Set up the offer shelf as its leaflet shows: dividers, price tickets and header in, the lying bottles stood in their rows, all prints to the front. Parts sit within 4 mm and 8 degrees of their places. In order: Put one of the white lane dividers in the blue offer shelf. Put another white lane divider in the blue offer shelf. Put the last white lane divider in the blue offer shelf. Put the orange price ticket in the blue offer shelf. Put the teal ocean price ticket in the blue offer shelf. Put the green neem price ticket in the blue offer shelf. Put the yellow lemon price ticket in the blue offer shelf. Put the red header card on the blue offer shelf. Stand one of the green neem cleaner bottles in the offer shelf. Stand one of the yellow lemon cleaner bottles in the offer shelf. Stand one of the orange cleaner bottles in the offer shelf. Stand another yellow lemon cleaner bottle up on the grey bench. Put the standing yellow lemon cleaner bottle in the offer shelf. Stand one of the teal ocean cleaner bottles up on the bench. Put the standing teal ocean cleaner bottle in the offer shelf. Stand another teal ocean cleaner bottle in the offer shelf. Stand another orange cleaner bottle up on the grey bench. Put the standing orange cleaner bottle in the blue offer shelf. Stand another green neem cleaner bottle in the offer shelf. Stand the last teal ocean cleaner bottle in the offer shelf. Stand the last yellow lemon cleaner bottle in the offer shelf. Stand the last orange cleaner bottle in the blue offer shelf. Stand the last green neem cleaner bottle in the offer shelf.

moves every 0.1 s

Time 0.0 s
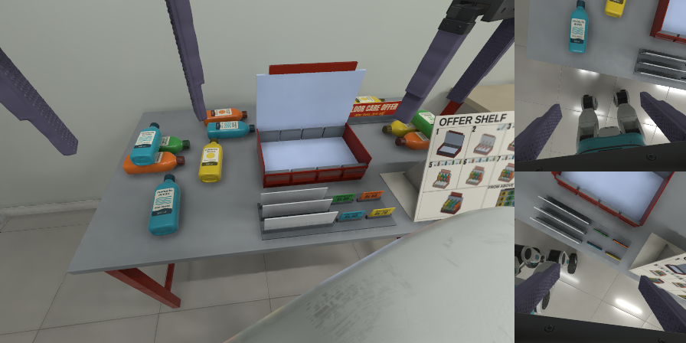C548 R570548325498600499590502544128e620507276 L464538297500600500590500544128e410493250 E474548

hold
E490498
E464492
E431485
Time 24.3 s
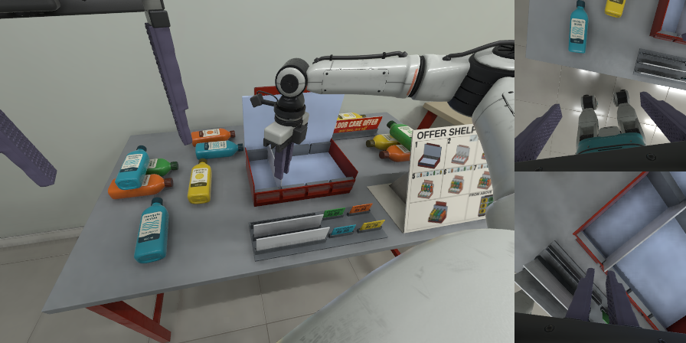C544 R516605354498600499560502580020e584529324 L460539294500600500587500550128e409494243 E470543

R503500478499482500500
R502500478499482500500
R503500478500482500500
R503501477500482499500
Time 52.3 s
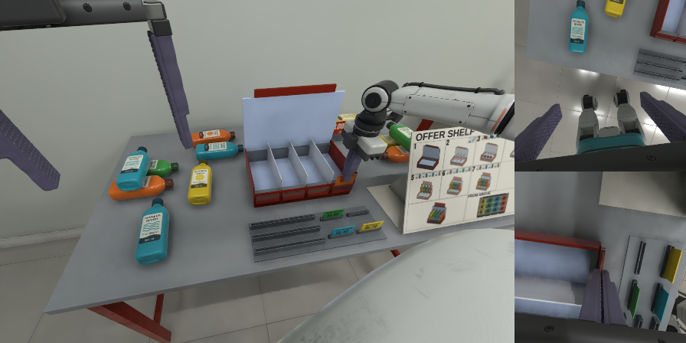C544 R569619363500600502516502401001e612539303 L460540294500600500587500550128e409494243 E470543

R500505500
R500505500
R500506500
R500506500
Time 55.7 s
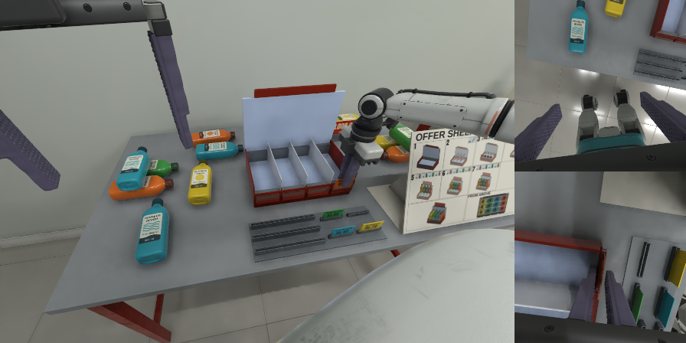C544 R568623364500600502517502401016e611539304 L460540294500600500587500550128e409494243 E470543

hold
hold
R500496500
R501491500
R500483499
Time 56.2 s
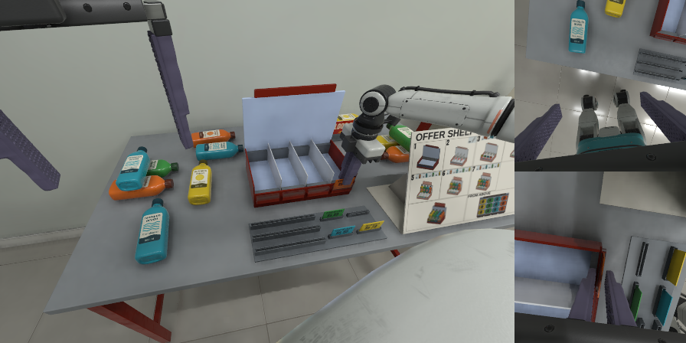C544 R569620364500600502517502401016e612539304 L460540294500600500587500550128e409494243 E470543

R500478497
R499481486500501500500
R498488475
R496496468
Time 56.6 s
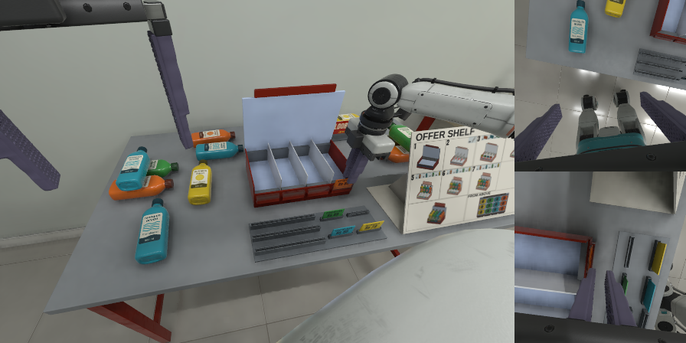C544 R568613356499600503516503401016e615539300 L460540294500600500587500550128e409494243 E470543

R494501466e512509482
R493504465
R491504466
R490505466
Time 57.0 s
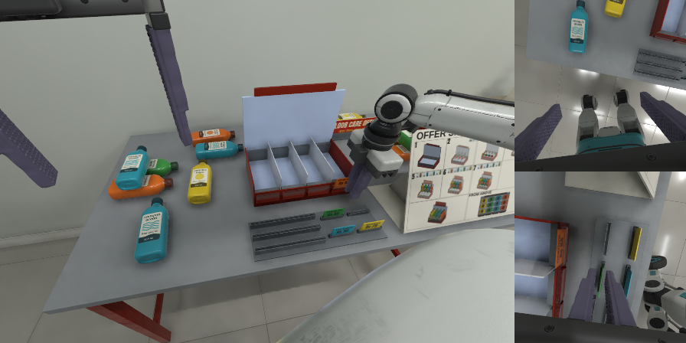C544 R564614341500600503516503401016e620542292 L460539294500600500587500550128e409494243 E470543

R490506467e506507486
R490507468
R490510470
R493517477
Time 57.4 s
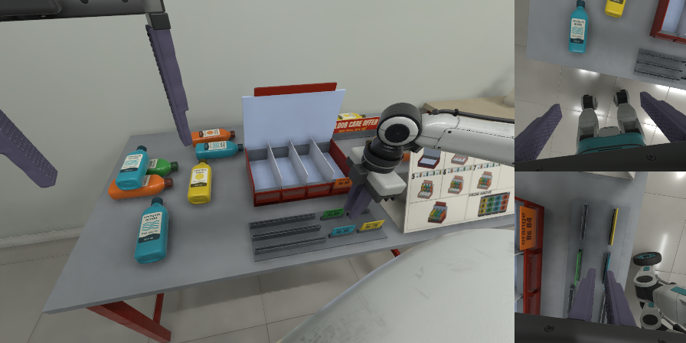C544 R560617328500600502516502401016e623544287 L460539294500600500587500550128e409494243 E470543

R495523486
R498525493
R499523498
R500519500
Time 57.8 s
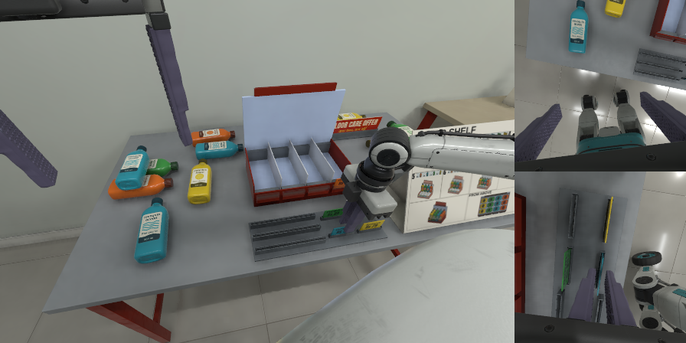C544 R559628325500600502516502401016e622543288 L460539294500600500587500550128e409494243 E470543

R500514500
R500509500
R500506500
hold
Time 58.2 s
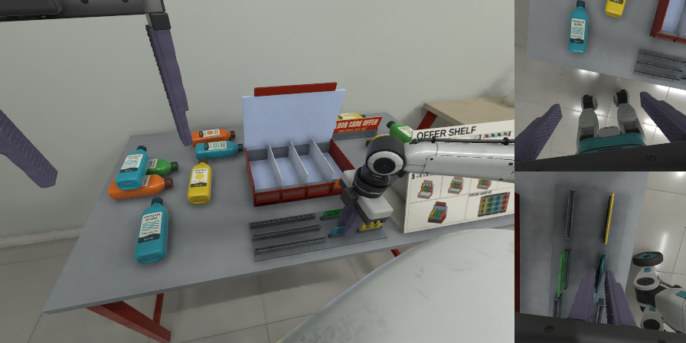C544 R559632325500600502516502401016e622543289 L460539294500600500587500550128e409494243 E470543

hold
hold
R500500500500500500484
hold
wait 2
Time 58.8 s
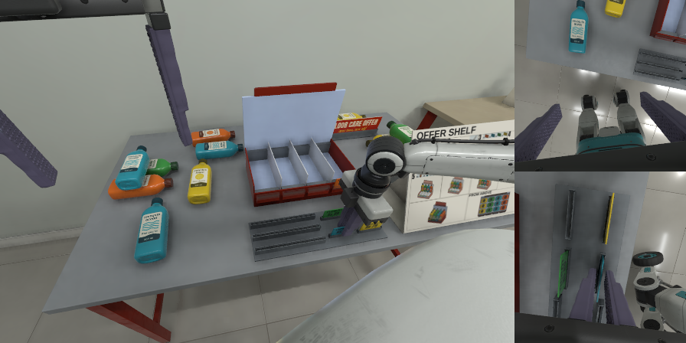C544 R559632325500600502516502401004e622543289 L460539294500600500587500550128e409494243 E470543

hold
hold
R500498500
R500496500
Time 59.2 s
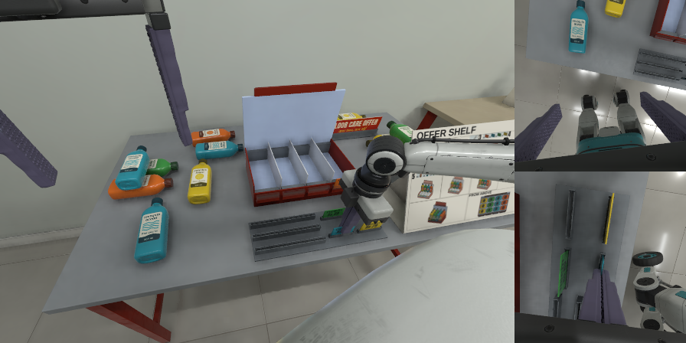C544 R559631325500600502516502401001e622543289 L460539294500600500587500550128e409494243 E470543

R500491500
R499486500
R499480500e502505494
R500475500
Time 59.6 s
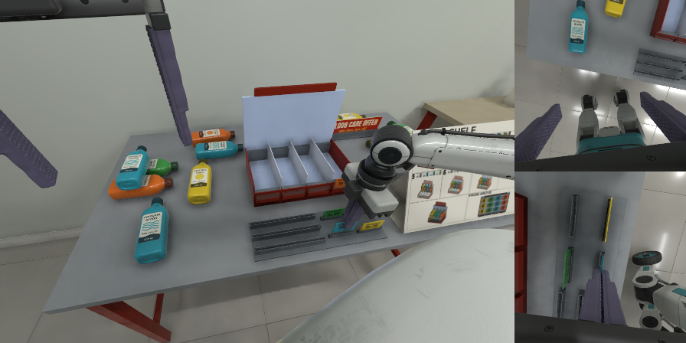C544 R559624325499600502516502401001e623544287 L460539294500600500587500550128e409494243 E470543

R499472503
R497471509
R493476518
R490487527
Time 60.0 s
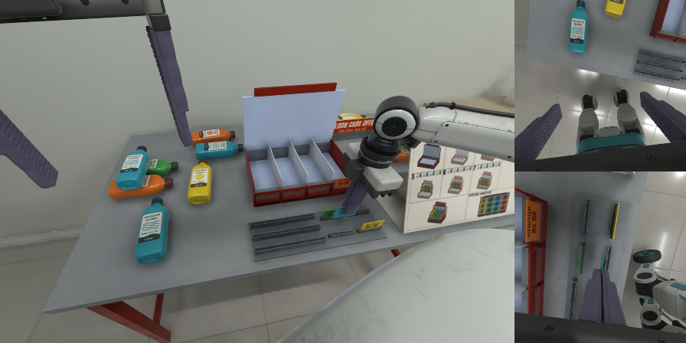C544 R557613331499600502516502401001e621543289 L460539294500600500587500550128e409494243 E470543

R489496532
R488500534
R488500534
R489501534
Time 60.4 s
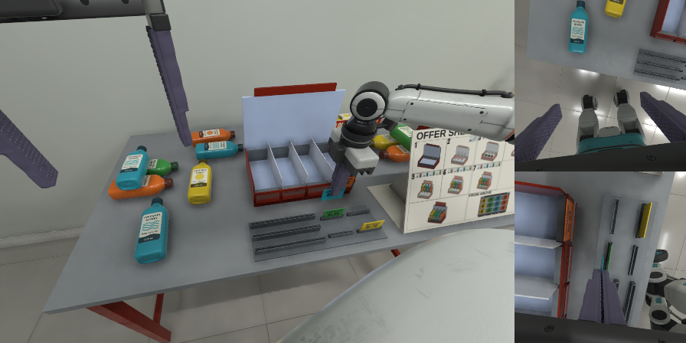C544 R552613345500600501516501401001e614539301 L460539294500600500587500550128e409494243 E470543

R491502533e482489520
R492502531
R494503527
R496507519
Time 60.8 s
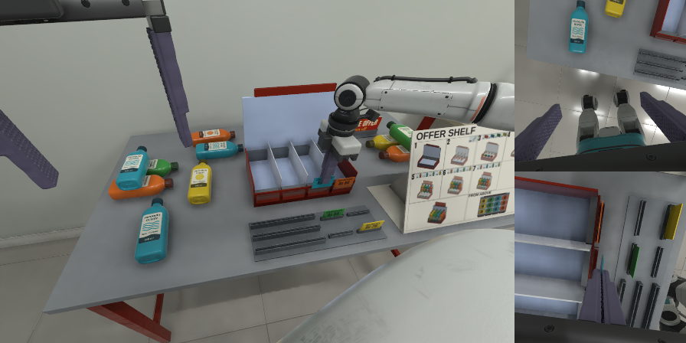C544 R549614358500600501516501401001e606535310 L460540294500600500587500550128e409494243 E470543

R498507511
R500506504
R500504501
hold
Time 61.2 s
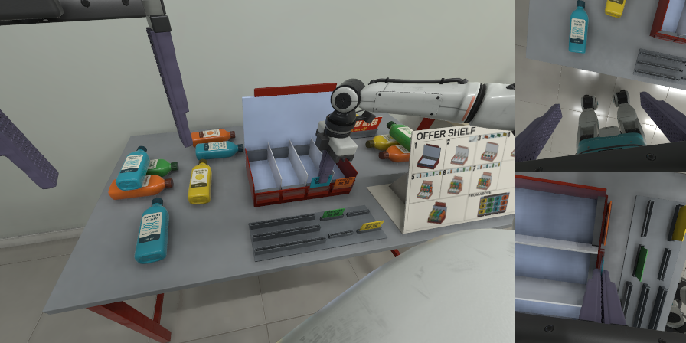C544 R548617360500600502516502401001e604535312 L460540294500600500587500550128e409494243 E470543

R500501500
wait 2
R500501500
R500501500500499500500
R500503500
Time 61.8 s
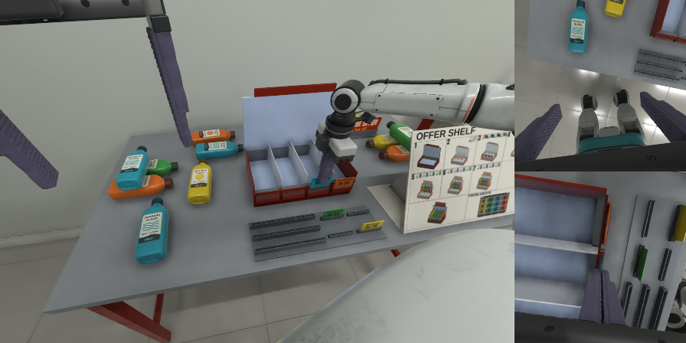C544 R548617360500600502517502401001e604535311 L460540294500600500587500550128e409494243 E470543

R500505501
R500506501
R500505500
R500505500
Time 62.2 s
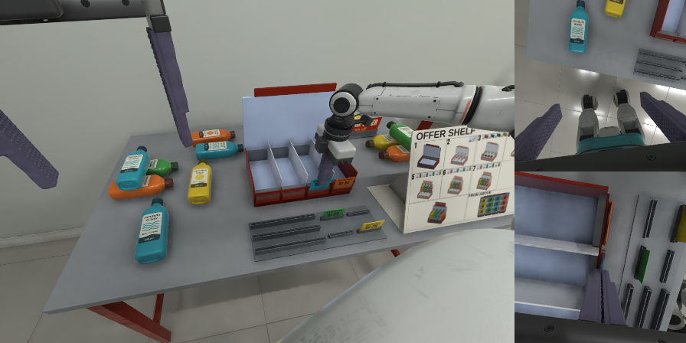C544 R548619360500600502517502401001e604536312 L460540294500600500587500550128e409494243 E470543

R500506500
R500506500
R500505500
R500503500
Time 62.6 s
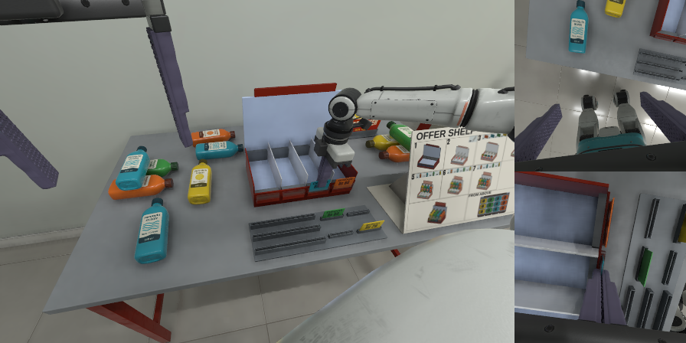C544 R548622360500600502517502401001e604536312 L460540294500600500587500550128e409494243 E470543

R500502500
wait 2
R500499500500500500515
hold
R500499500
R500499500
hold
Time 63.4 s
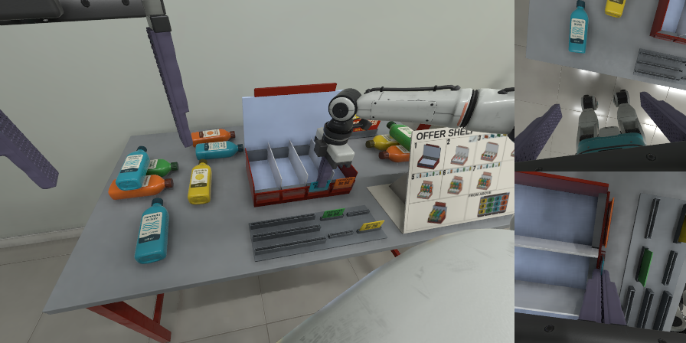C544 R548622360500600502517502401001e604536312 L460540294500600500587500550128e409494243 E470543

hold
hold
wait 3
R500497500
R500492500
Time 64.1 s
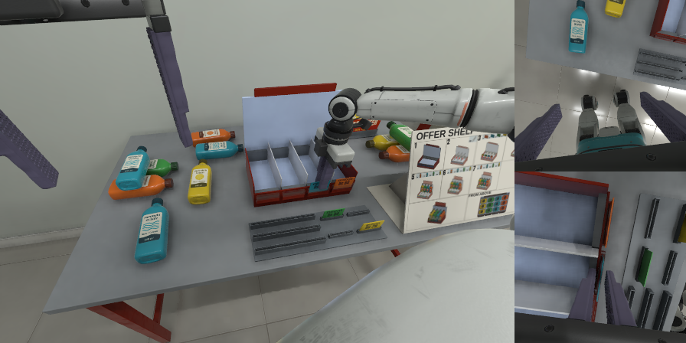C544 R548621360500600502517502401016e604536312 L460540294500600500587500550128e409494243 E470543

R500484500
R501479497
R504482487
R506488477
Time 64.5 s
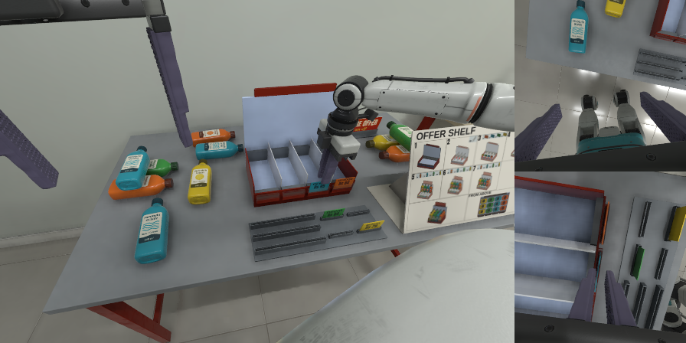C544 R549614357499600502517502401016e606535310 L460540294500600500587500550128e409494243 E470543

R509496471500501500500
R511503470
R513511472
R512517476
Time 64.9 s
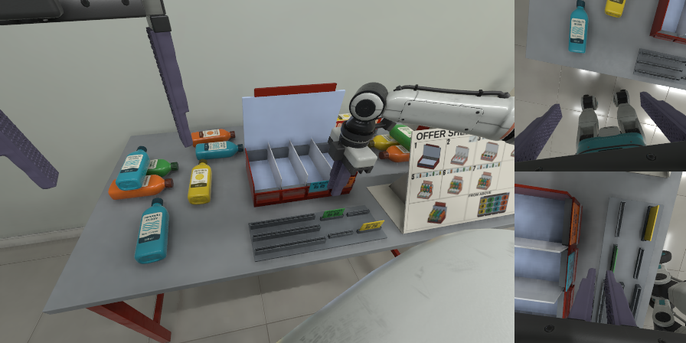C544 R554615345499600503516503401016e614539301 L460540294500600500587500550128e409494243 E470543

R508523483
R504527491
R502526496
R501522499
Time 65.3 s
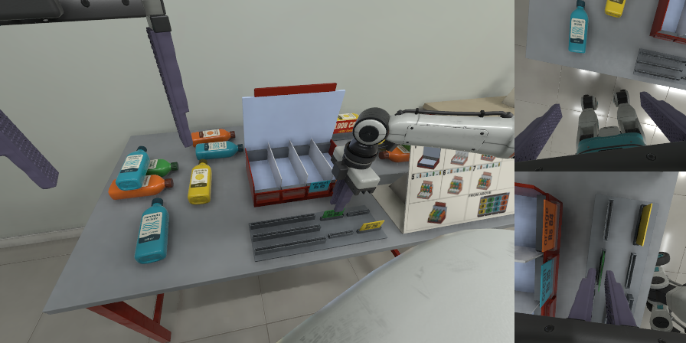C544 R556625340500600502516502401016e616541298 L460540294500600500587500550128e409494243 E470543

R501517500
R500513500
R500508501
R500505500
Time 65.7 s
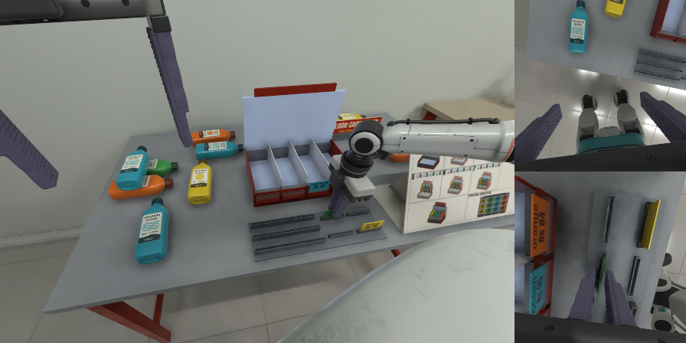C544 R556631340500600502516502401016e615541299 L460540294500600500587500550128e409494243 E470543

R500503500
hold
hold
hold
R500499500500500500484
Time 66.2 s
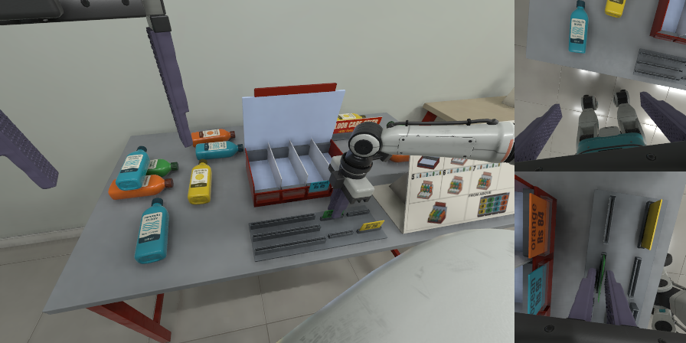C544 R556632340500600502516502401016e615541299 L460540294500600500587500550128e409494243 E470543

hold
hold
hold
R500499501
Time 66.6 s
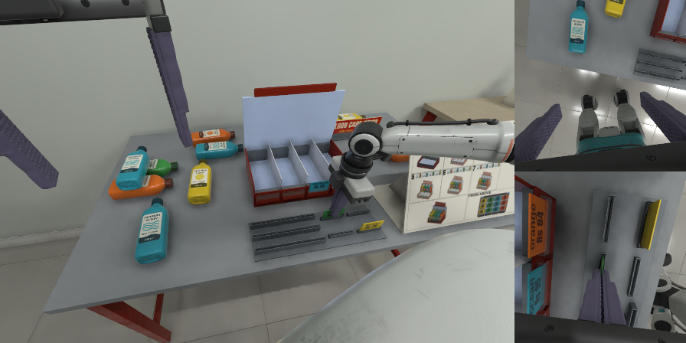C544 R556632340500600502516502401001e615541299 L460540294500600500587500550128e409494243 E470543

R500496501
R500491501
R500486501
R500480501
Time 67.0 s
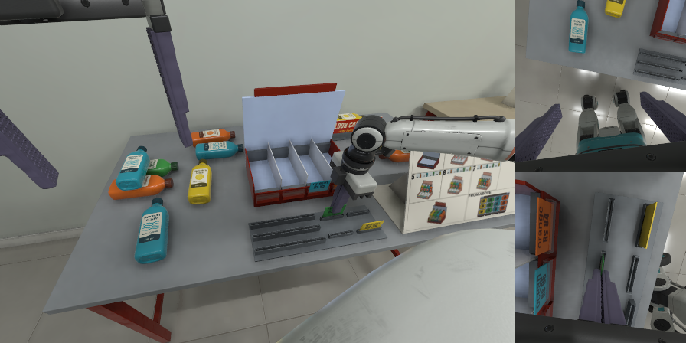C544 R556627340500600502516502401001e616541299 L460540294500600500587500550128e409494243 E470543

R500474500
R497471501500499500500
R490470501
R481476504
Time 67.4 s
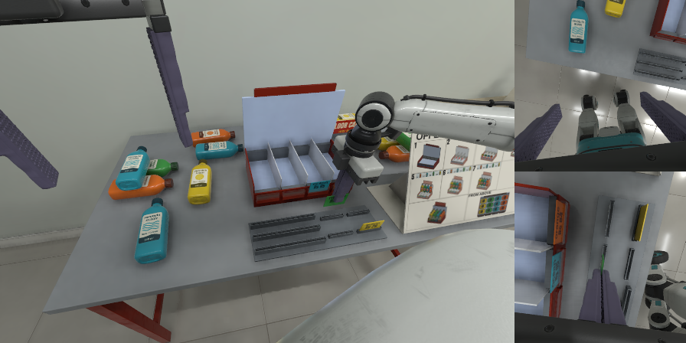C544 R553615341499600502517503402001e616540298 L460540294500600500587500550128e409494243 E470543

R472488506e482488523 Le500500500
R467497508
R465499509
R465501508
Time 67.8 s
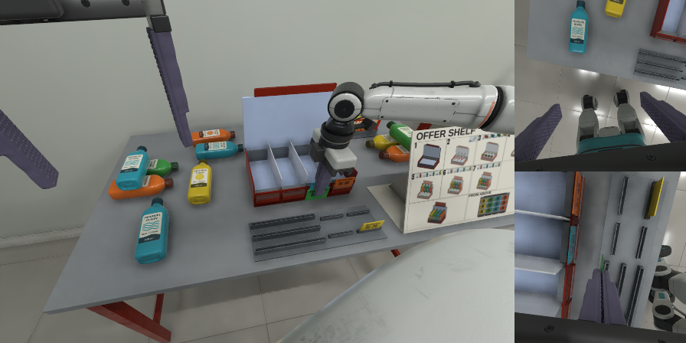C544 R539613344500600502517502401001e607535309 L460540294500600500587500550128e409494243 E470543

R466501511
R471502516
R480502522
R489503523
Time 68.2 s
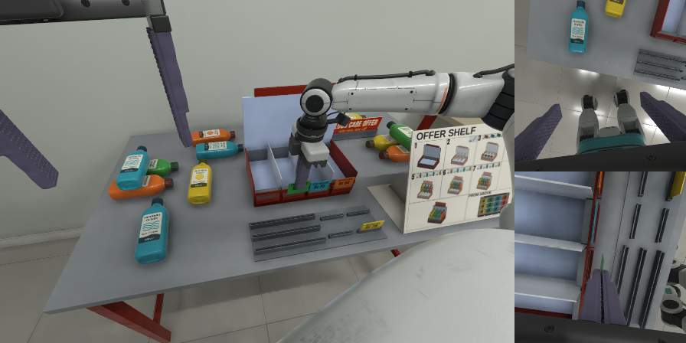C544 R528614352500600502517502401001e595532318 L460540294500600500587500550128e409494243 E470543

R495506518e488497507
R498508512
R499506505
R500505500
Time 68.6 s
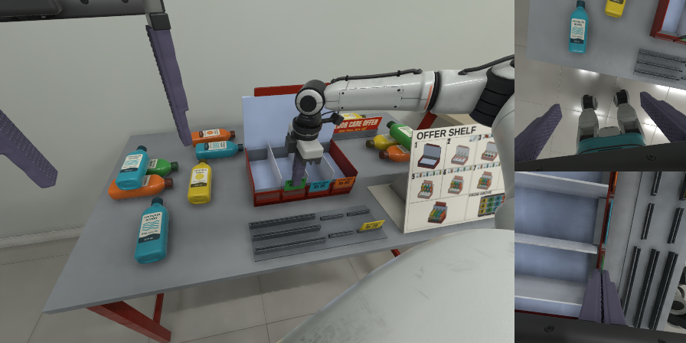C544 R527616356499600502517502401001e591531321 L460539294500600500587500550128e409494243 E470543

hold
hold
hold
R500501501
hold
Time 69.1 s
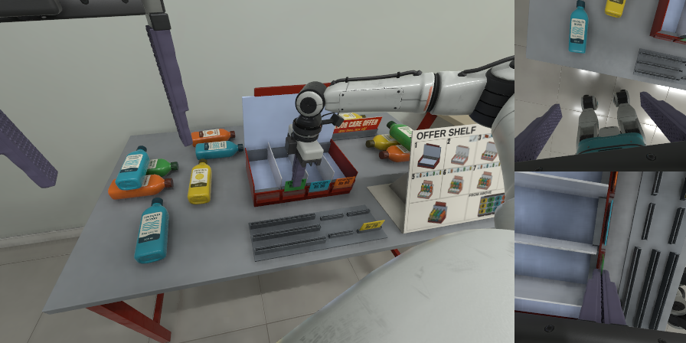C544 R527617356499600502517502401001e592532321 L460539294500600500587500550128e409494243 E470543

R500503500
R500505500500501500500
R500506500
R500506500
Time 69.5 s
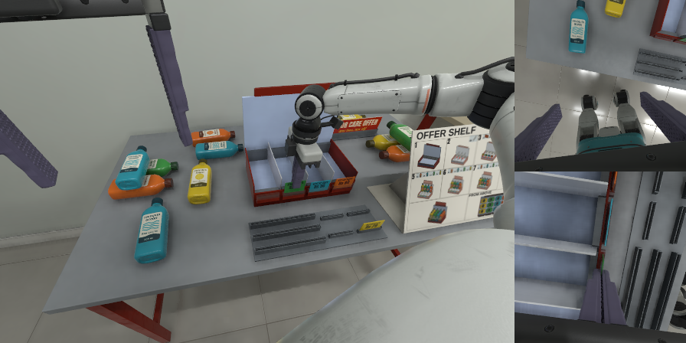C544 R527619356499600502516502401001e591532321 L460539294500600500587500550128e409494243 E470543

R500506500
R500506500
R500505500
R500505500
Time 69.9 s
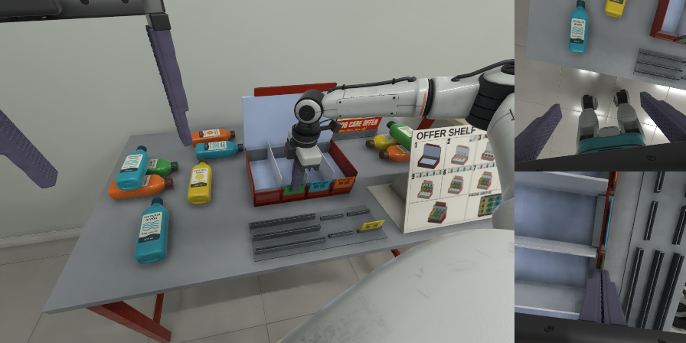C544 R527621356500600502516502401001e591533321 L460539294500600500587500550128e409494243 E470543

R500504500
hold
hold
R500501500500500500515
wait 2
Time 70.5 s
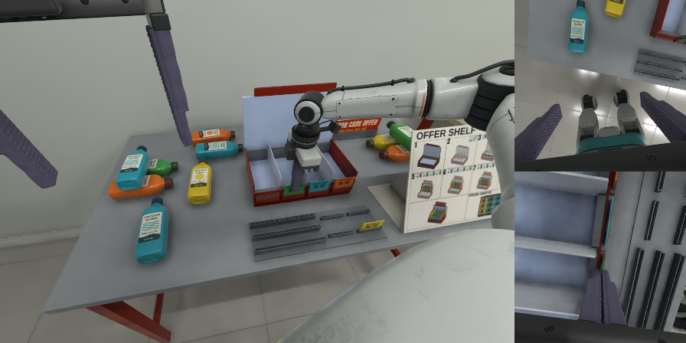C544 R527622356500600502516502401002e591533321 L460539294500600500587500550128e409494243 E470543

hold
hold
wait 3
R500496500
R500490500
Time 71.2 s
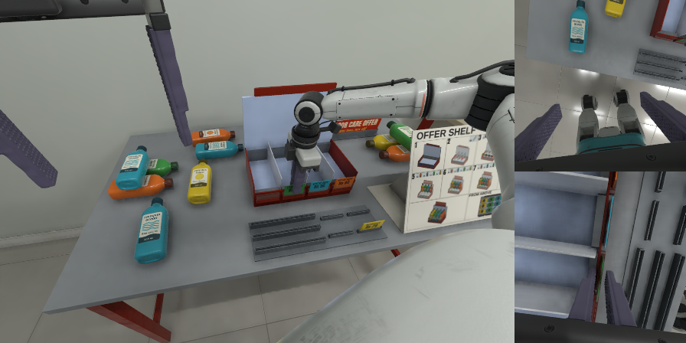C544 R527622356500600502516502401016e591533321 L460539294500600500587500550128e409494243 E470543

R500482499
R503477498500499500500
R512481491
R522488482
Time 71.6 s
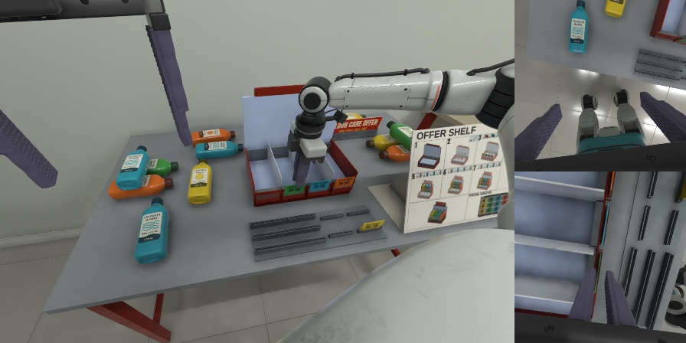C544 R530613354499600502517502402016e595532319 L460539294500600500587500550128e409494243 E470543

R528495478
R530499479
R532502481
R534503483
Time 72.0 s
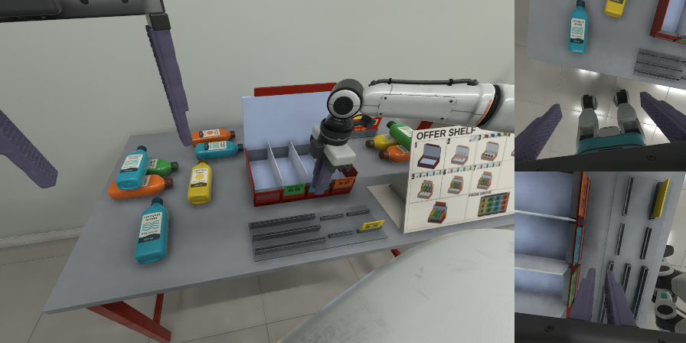C544 R543612345499600503517503402016e608536308 L460539294500600500587500550128e409494243 E470543

R535503485
R534503485
R534503486
R535503486
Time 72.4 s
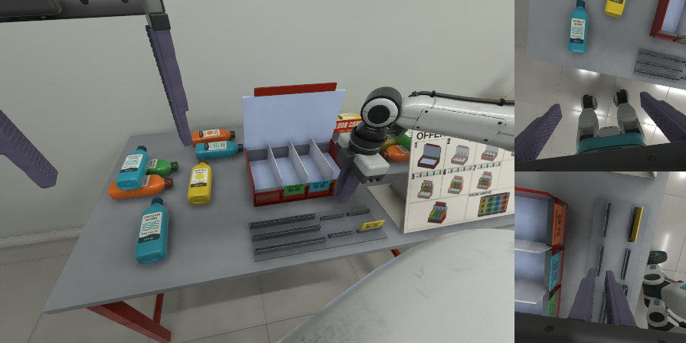C544 R558614339499600502517503402016e619541294 L460539294500600500587500550128e409494243 E470543

R535503486
R534504485e514516466
R534505486
R532508487
